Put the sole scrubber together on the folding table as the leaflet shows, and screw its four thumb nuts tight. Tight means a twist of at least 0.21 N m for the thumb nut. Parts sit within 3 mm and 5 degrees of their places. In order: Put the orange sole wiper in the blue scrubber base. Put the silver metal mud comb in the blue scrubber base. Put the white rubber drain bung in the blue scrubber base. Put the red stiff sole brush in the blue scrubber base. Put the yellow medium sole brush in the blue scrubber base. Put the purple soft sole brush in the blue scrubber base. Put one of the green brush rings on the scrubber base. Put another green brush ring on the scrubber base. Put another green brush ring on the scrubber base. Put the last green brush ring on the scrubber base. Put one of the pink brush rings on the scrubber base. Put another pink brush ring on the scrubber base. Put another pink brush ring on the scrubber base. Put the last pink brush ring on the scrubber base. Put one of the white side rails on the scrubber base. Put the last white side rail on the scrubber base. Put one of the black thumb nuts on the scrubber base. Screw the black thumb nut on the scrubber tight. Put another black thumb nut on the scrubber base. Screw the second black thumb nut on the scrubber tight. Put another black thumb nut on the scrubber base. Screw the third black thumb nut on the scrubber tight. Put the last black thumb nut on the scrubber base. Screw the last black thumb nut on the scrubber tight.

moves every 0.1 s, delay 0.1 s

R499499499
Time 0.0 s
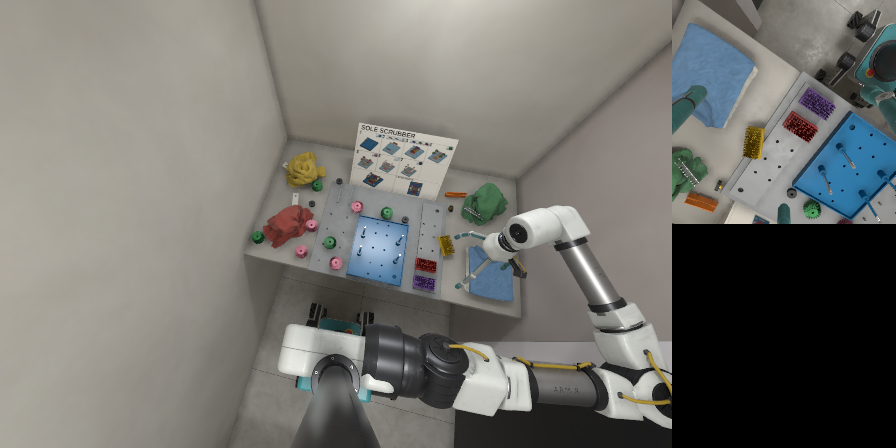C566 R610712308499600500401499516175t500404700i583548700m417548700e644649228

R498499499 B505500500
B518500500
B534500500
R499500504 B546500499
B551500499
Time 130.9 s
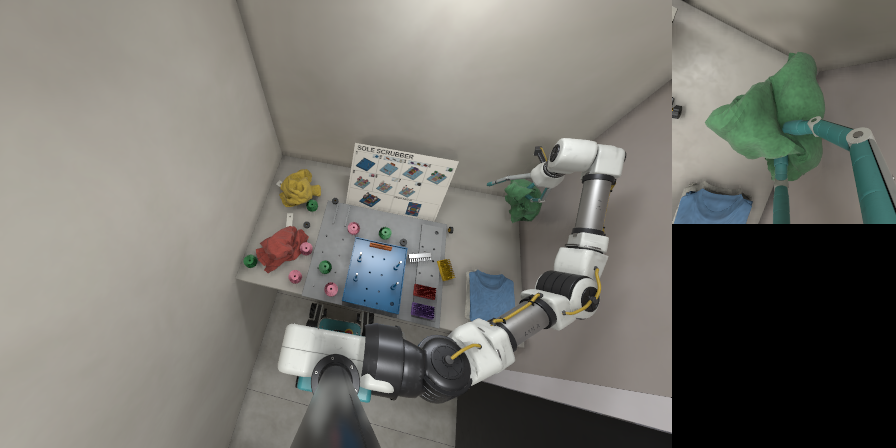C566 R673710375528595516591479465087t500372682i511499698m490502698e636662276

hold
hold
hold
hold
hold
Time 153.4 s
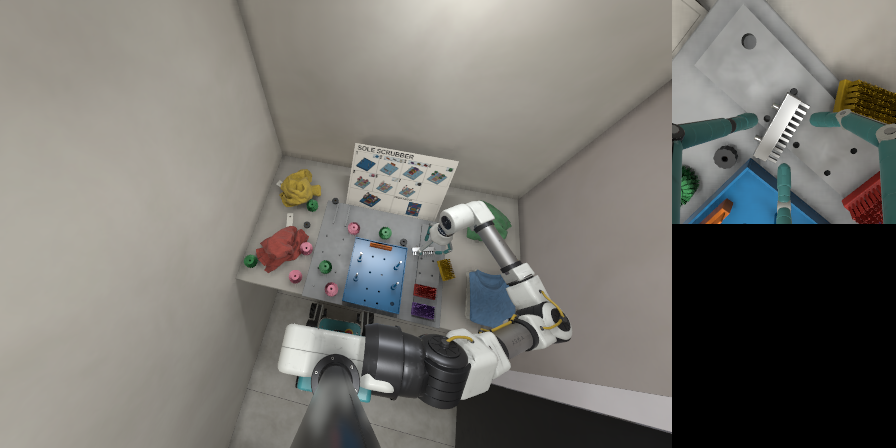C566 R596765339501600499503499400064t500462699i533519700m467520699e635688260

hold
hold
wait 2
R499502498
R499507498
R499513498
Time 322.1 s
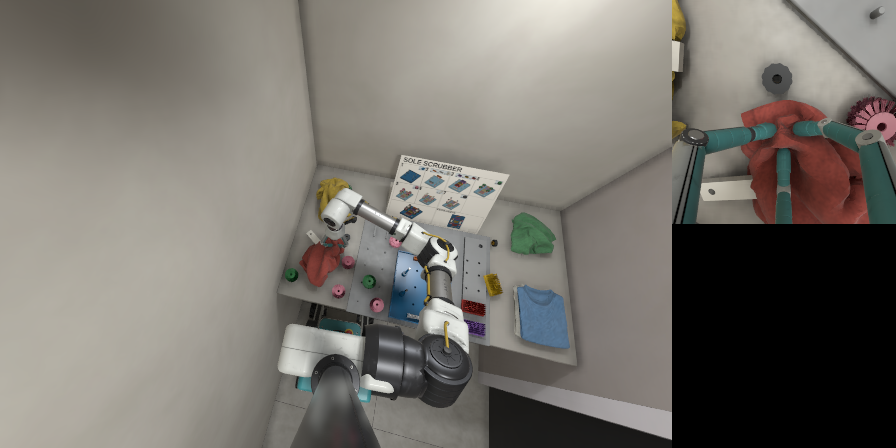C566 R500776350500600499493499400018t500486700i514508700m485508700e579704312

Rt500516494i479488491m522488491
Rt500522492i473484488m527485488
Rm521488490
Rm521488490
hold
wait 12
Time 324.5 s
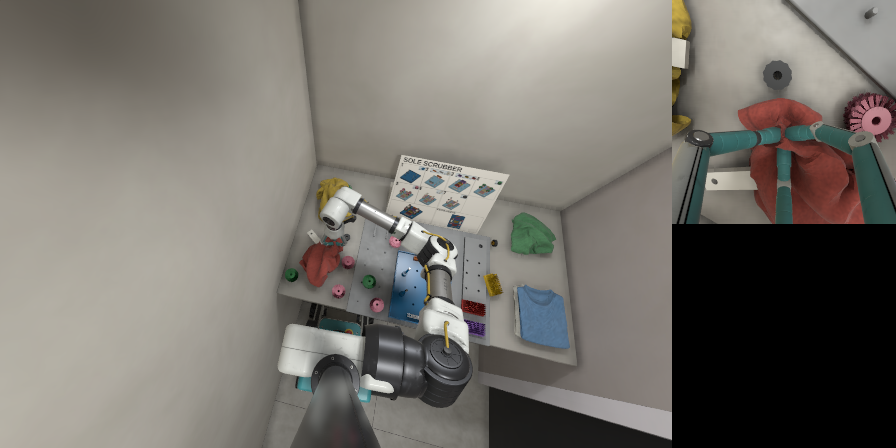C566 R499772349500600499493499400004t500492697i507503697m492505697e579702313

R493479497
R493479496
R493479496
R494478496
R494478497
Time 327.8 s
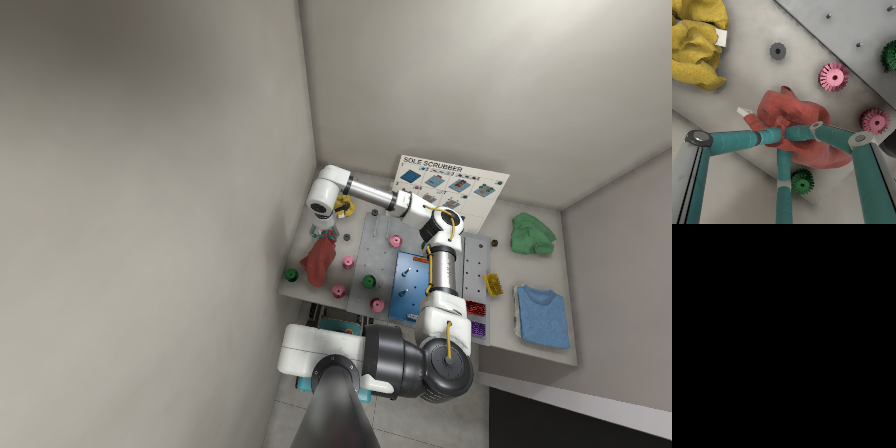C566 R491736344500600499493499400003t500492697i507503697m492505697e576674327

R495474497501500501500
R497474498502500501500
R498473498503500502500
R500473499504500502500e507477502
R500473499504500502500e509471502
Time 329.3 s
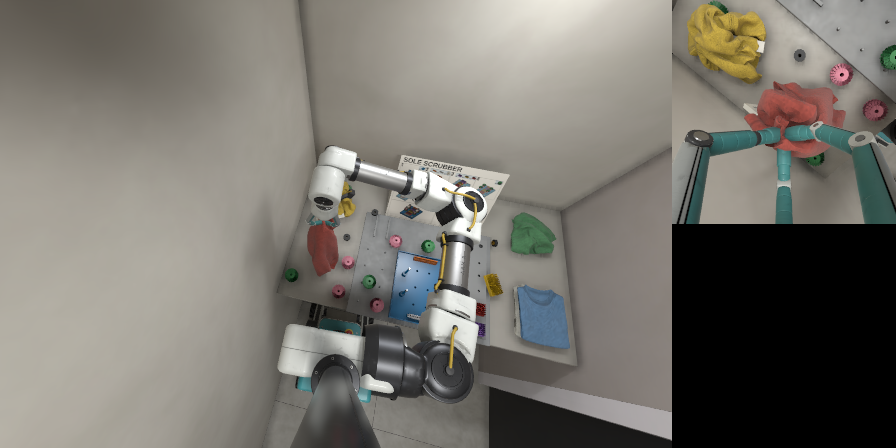C566 R490705345493599515492515401003t500492697i507503697m492505697e580653328

R499487501
R499491500
R499494499501500500500
hold
R499498499
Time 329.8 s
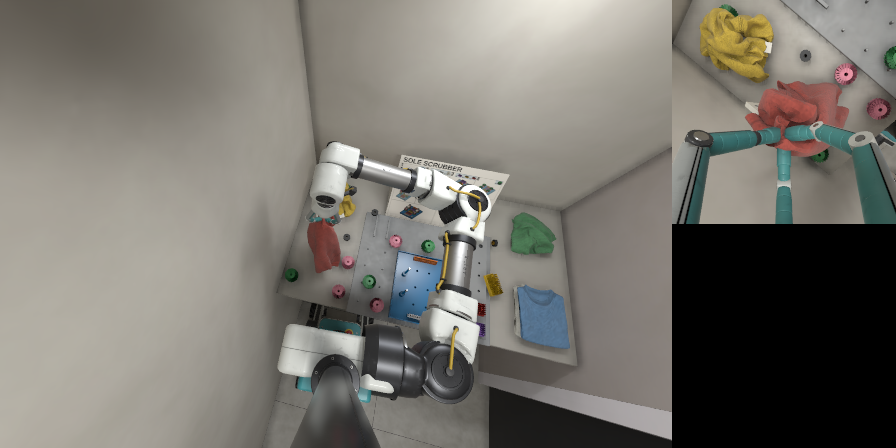C566 R490702346491598517492517402003t500492697i507503697m492505697e581651328

hold
hold
hold
hold
hold
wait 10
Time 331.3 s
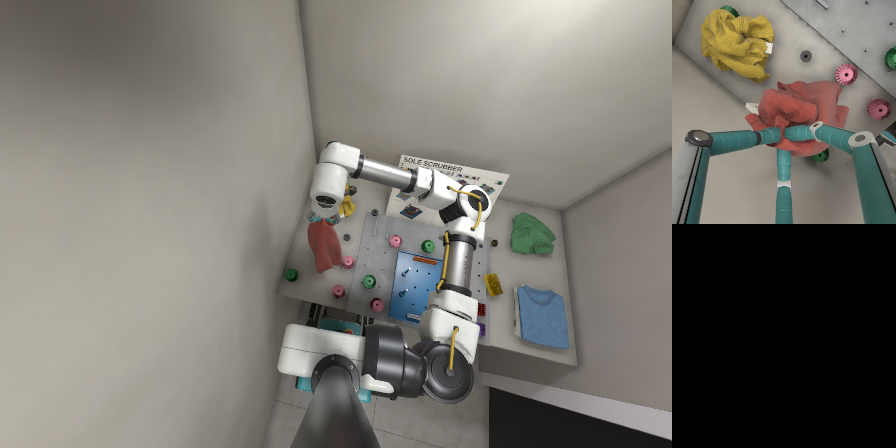C566 R490701346491598518492517402003t500492697i507503697m492505697e581651328

hold
hold
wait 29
R499499499501497499500
R499498499501493499500
R498498499501488498500
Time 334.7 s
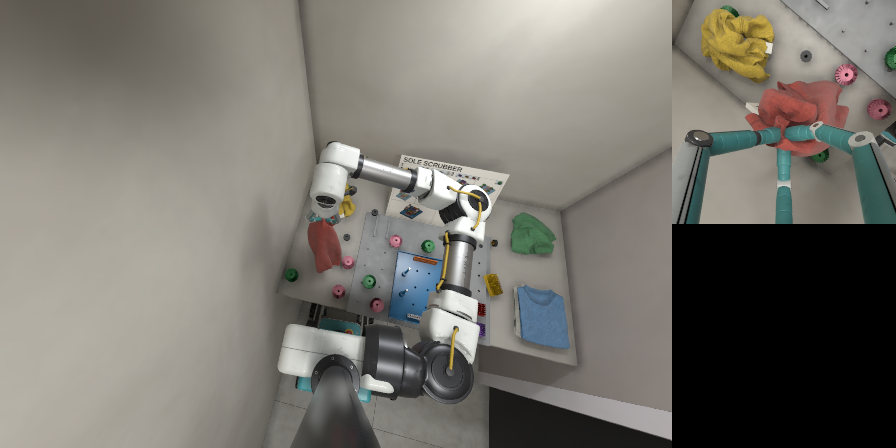C566 R490701346492598518493518402003t500492697i507503697m492505697e581651328

R498497499501484497500
R498497499502481496500
R498496499502479496500
R499496500503477496500
R499496500502476496500
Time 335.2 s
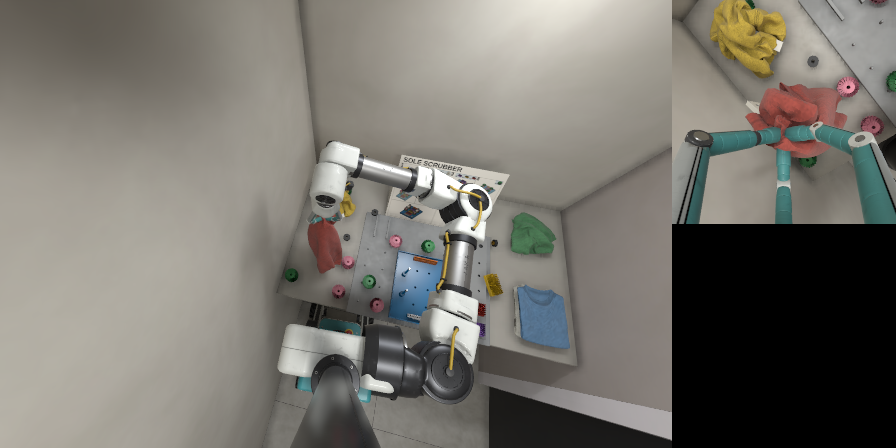C566 R490701346492598518514519403003t500492697i506503697m491504697e581650328

R499496500502476495500
R499496500502476495500
R498496499503476495500
R499496499503476495500
R499497500503477496500
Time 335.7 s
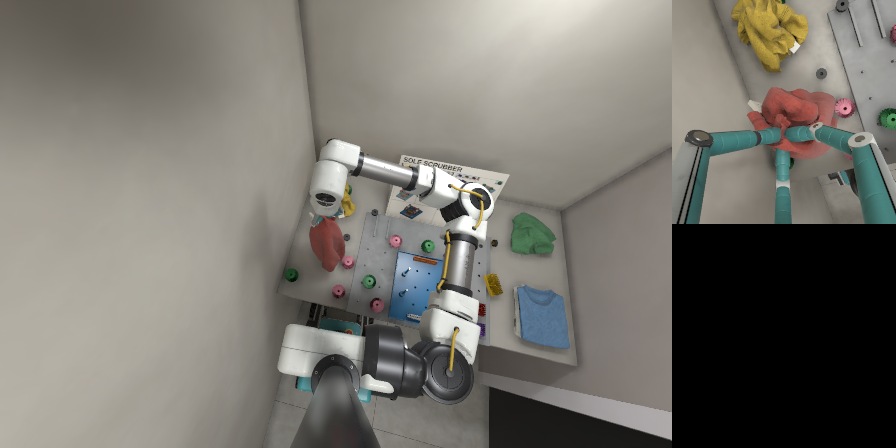C566 R490699347492598518550520416003t500492697i506503697m491504697e581648328

R499497500502477496500
R498497500502477496500
R498497500502476495500
R498496499502476495500
R499496499502476495500
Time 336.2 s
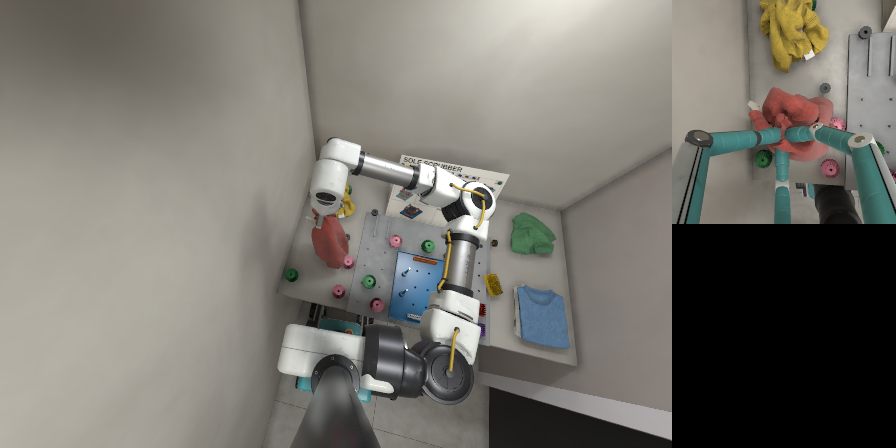C566 R490698348492598519573519434003t500493697i505504697m490503697e581647328

R499496499502476495500
R500496499503476496500
R499496500503476496500
R499496500502477496500
R499496500502477495500
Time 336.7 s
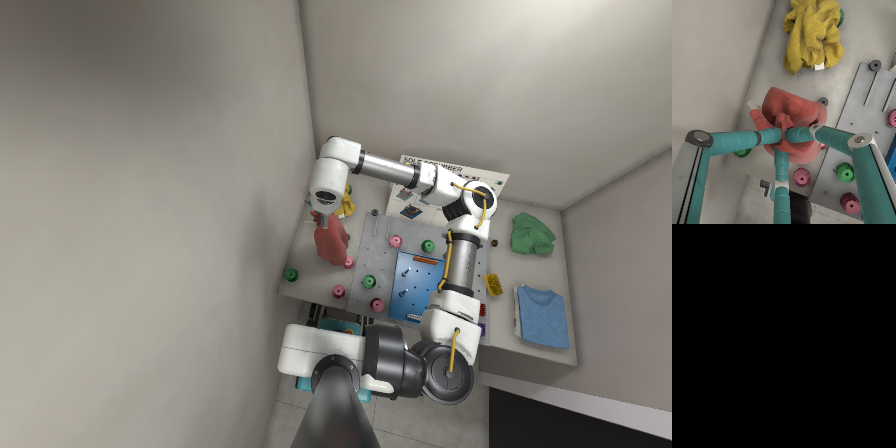C566 R490697348491598519593515466003t500493697i505504697m490502697e582646327

R499497500502477495500
R499497499502476495500m523490490
R498497499502476495500
R498497500502476495500
R498497500503476495500
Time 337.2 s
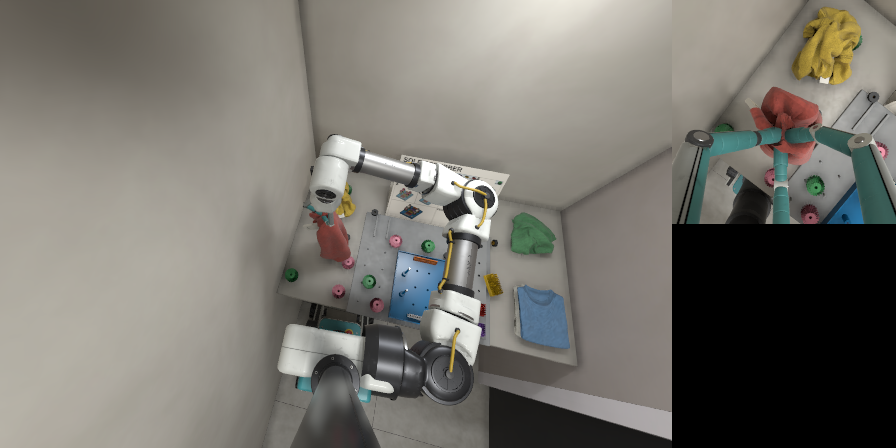C566 R489696348492598519599509495003t500493697i504504697m490502697e582645328

R499498500503476496500
R499498499502476496500
R499498500502477496500
R499498500502477495500
R499498500502477495500
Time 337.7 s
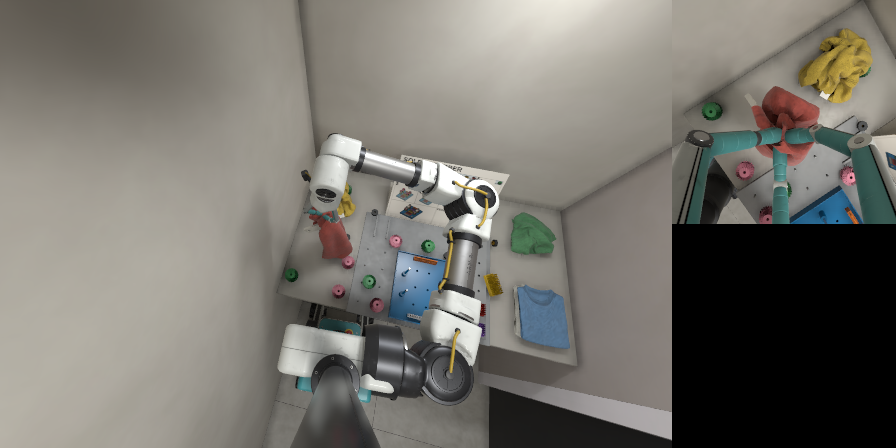C566 R489696349491598519596503529003t500493697i504504697m489501697e582644327

R499499500502476495500
R499499500502476495500
R499499500503476495500t500515494i482487491
R499498500503476496500
R499498499503476496500
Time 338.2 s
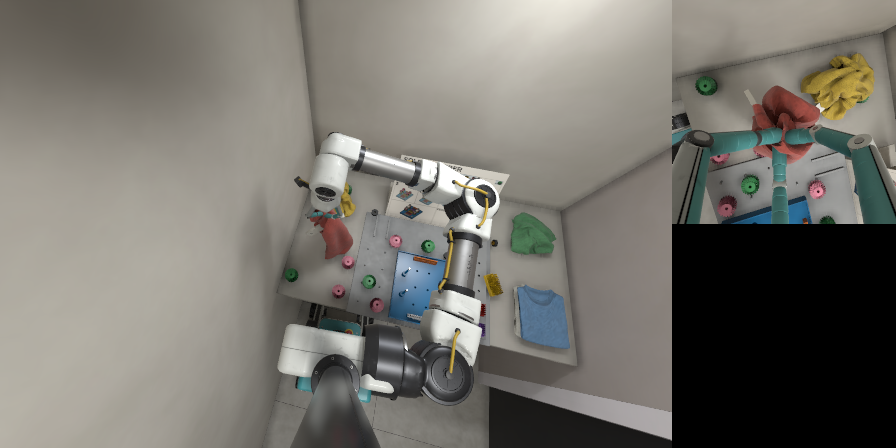C566 R488695349492598519579495561003t500493697i503505697m489500697e582643327

R499498500502477495500
R499498500502477495500
R498498500502477495500i483487491m524492491
R499498499502476495500t500514495
R499498499502478496500i484488492m524493491
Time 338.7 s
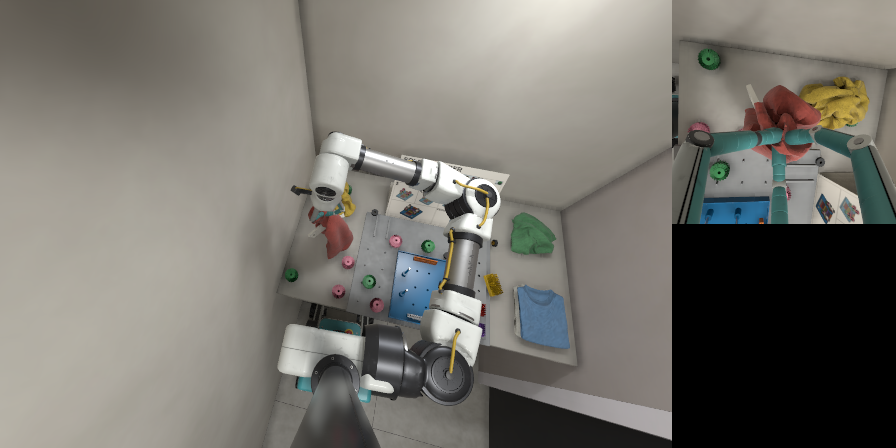C566 R488695349491598520555488583003t500493697i503505697m489500697e582642327

R499498499502480496500
R498498499502483497500t500513495i485488492m523493491
R498498499501486497500t500512496i486488493m522494492
R498498499501489498500t500511496i488489494m521495493
R499499499501492498500m520495493
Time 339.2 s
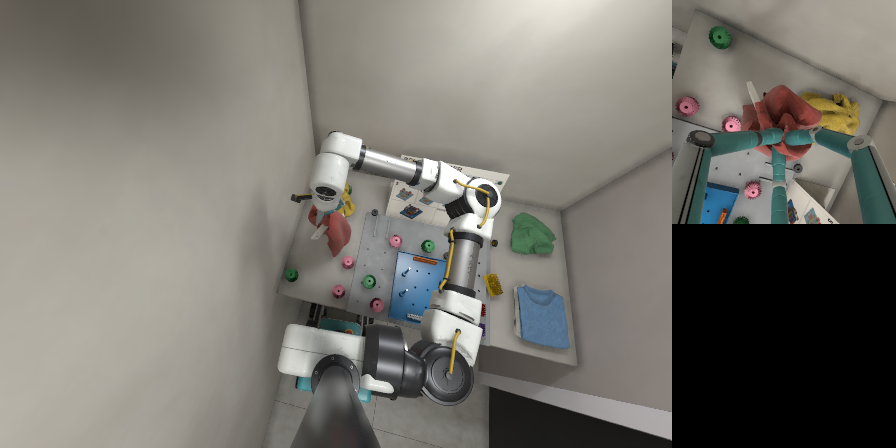C566 R488695349491598519531484594003t500494697i503505697m489500698e582642327

R499499499t500510497i489490495m519496494
Rt500509497i490491495m518496494
Rt500508498i491491496m517497495
Rt500507498i493492496m515498496
Rt500505498i495493497m513499496
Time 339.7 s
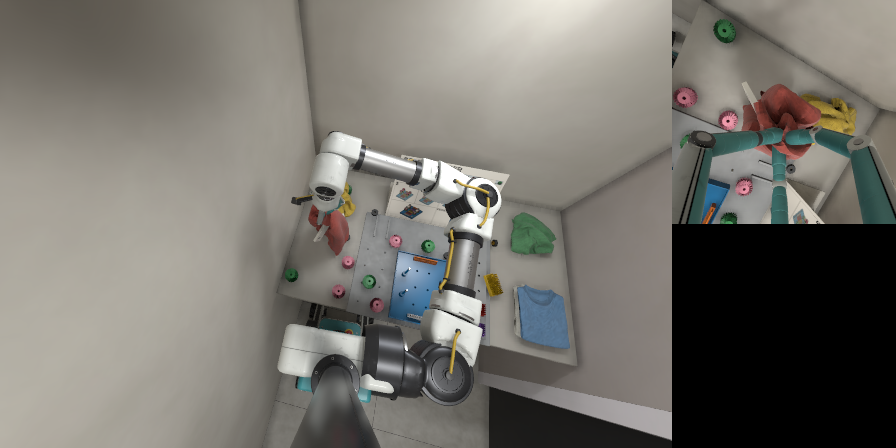C566 R488695348491598520526483595003t500494697i503506697m488500698e582642327

Rt500504499i497494498m511500497
Rt500502500i499495499m509501498
Rt500501500i500496500m507502499
Rt500501500i500497500m506502499
Rt500501500i500498500m505501499
